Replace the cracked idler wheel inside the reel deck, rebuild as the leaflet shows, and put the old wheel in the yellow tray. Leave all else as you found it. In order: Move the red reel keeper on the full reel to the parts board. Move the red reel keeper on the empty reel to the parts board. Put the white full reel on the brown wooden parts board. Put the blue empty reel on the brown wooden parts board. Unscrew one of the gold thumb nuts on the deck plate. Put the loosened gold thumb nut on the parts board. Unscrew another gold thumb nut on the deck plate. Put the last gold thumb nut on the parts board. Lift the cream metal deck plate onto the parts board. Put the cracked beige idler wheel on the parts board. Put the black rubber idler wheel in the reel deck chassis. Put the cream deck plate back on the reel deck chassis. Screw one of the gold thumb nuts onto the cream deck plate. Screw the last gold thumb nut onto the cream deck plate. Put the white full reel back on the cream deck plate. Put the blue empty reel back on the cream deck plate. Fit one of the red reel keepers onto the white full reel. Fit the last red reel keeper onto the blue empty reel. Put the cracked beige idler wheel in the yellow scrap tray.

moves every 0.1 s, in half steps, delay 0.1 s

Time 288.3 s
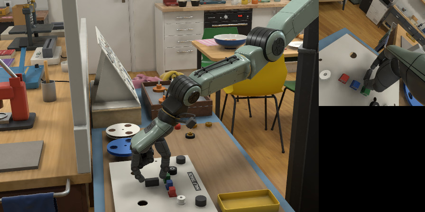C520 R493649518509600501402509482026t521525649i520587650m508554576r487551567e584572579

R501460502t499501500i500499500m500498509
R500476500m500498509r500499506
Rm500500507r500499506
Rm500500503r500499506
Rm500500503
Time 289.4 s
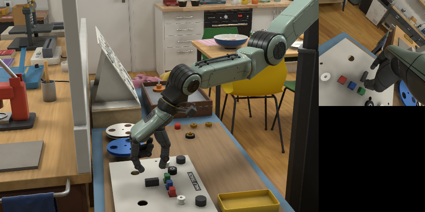C520 R493643518509600501402509482024t520526649i520586650m508552589r487548579e584573580

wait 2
Rt499496501i499506502
Rt499483502i499520502
Rt499470501i499531500
Rt500468498i500529497
Rt501478496i501518496
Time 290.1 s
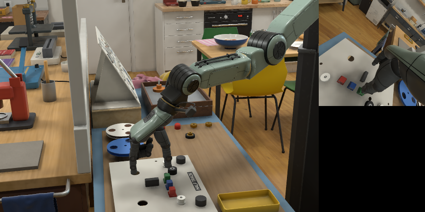C520 R493643518509600501402509482069t519497650i519618651m507552589r487548579e584574580

hold
Rt500496499
hold
hold
R505498524500502500500t500509501i500497500
R510496546501504502500t500512501i500494500
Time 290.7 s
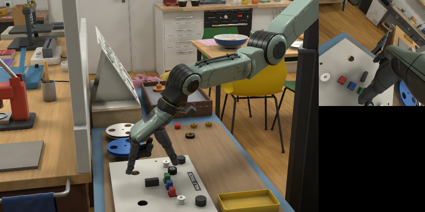C520 R493643519509600501402509482080t519487647i520621650m507552589r487548579e585576581

R511498564501504502500t500513501i500492500
R513494576500504500500t500511500i500493499
R515496586500506500500t500511500i500493499
R517496595501506502500t500510499i500492500
R519496604501506502500t500510493i500490495
